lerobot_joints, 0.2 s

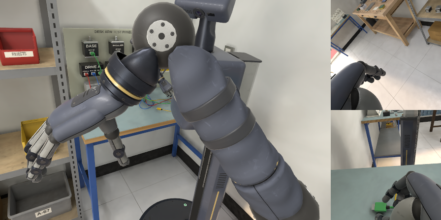R joints 140 78 126 69 -29 76 33, -38 -633 63, -66 -6 -75, -10 100 1, 12, tips 15 28 125, 15 66 125, 6 43 74, -10 40 66, -21 39 60. L joints 5 83 43 112 88 -102 17, 389 470 432, 0 0 -100, -100 0 0, 96, tips 15 12 123, 21 -106 124, 4 -106 125, -13 -107 122, -28 -104 102. Torso joints 744. Base. Camera 331 745 666, -19 -87 -46, -98 17 9
{"right_j1.pos": 139.8, "right_j2.pos": 78.3, "right_j3.pos": 126.3, "right_j4.pos": 69.2, "right_j5.pos": -29.0, "right_j6.pos": 76.2, "right_j7.pos": 33.3, "right_grip.pos": 12, "right_thumb_x.pos": 15.3, "right_thumb_y.pos": 27.9, "right_thumb_z.pos": 124.7, "right_index_x.pos": 15.4, "right_index_y.pos": 65.9, "right_index_z.pos": 125.4, "right_middle_x.pos": 6.1, "right_middle_y.pos": 43.4, "right_middle_z.pos": 73.8, "right_ring_x.pos": -9.9, "right_ring_y.pos": 40.5, "right_ring_z.pos": 66.3, "right_little_x.pos": -21.4, "right_little_y.pos": 38.8, "right_little_z.pos": 59.8, "left_j1.pos": 5.1, "left_j2.pos": 82.6, "left_j3.pos": 42.8, "left_j4.pos": 111.6, "left_j5.pos": 88.1, "left_j6.pos": -102.1, "left_j7.pos": 17.0, "left_grip.pos": 100, "left_thumb_x.pos": 15.0, "left_thumb_y.pos": 12.0, "left_thumb_z.pos": 123.1, "left_index_x.pos": 21.1, "left_index_y.pos": -105.6, "left_index_z.pos": 124.2, "left_middle_x.pos": 4.0, "left_middle_y.pos": -106.2, "left_middle_z.pos": 125.3, "left_ring_x.pos": -12.6, "left_ring_y.pos": -106.9, "left_ring_z.pos": 121.5, "left_little_x.pos": -28.1, "left_little_y.pos": -104.4, "left_little_z.pos": 102.2, "t1.pos": 743.7, "forward.pos": 0.0, "left.pos": 0.0, "turn_left.pos": 0.0}

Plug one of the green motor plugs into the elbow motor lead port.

{"right_j1.pos": 139.8, "right_j2.pos": 78.2, "right_j3.pos": 126.3, "right_j4.pos": 69.3, "right_j5.pos": -29.0, "right_j6.pos": 75.9, "right_j7.pos": 33.4, "right_grip.pos": 13, "right_thumb_x.pos": 15.2, "right_thumb_y.pos": 28.0, "right_thumb_z.pos": 124.7, "right_index_x.pos": 15.9, "right_index_y.pos": 65.6, "right_index_z.pos": 125.1, "right_middle_x.pos": 5.7, "right_middle_y.pos": 43.6, "right_middle_z.pos": 73.3, "right_ring_x.pos": -9.9, "right_ring_y.pos": 40.6, "right_ring_z.pos": 66.5, "right_little_x.pos": -21.2, "right_little_y.pos": 38.8, "right_little_z.pos": 59.8, "left_j1.pos": 5.1, "left_j2.pos": 82.6, "left_j3.pos": 42.8, "left_j4.pos": 111.6, "left_j5.pos": 88.1, "left_j6.pos": -102.0, "left_j7.pos": 17.0, "left_grip.pos": 100, "left_thumb_x.pos": 15.0, "left_thumb_y.pos": 12.0, "left_thumb_z.pos": 123.1, "left_index_x.pos": 21.1, "left_index_y.pos": -105.6, "left_index_z.pos": 124.2, "left_middle_x.pos": 3.9, "left_middle_y.pos": -106.2, "left_middle_z.pos": 125.3, "left_ring_x.pos": -12.6, "left_ring_y.pos": -106.9, "left_ring_z.pos": 121.5, "left_little_x.pos": -28.2, "left_little_y.pos": -104.4, "left_little_z.pos": 102.2, "t1.pos": 743.7, "forward.pos": -0.1, "left.pos": 0.0, "turn_left.pos": 0.0}
